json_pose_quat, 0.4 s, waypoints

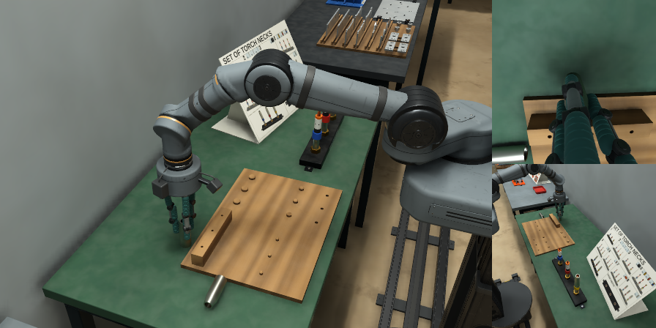R 634 215 53, 0 0 -100, 68 -74 0, 27. Base. Camera 167 1010 892, 29 -76 -58, -93 -36 0
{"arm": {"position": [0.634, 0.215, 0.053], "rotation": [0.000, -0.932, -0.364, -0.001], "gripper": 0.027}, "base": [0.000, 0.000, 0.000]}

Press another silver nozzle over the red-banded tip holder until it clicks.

{"arm": {"position": [0.634, 0.214, 0.079], "gripper": 0.001}}
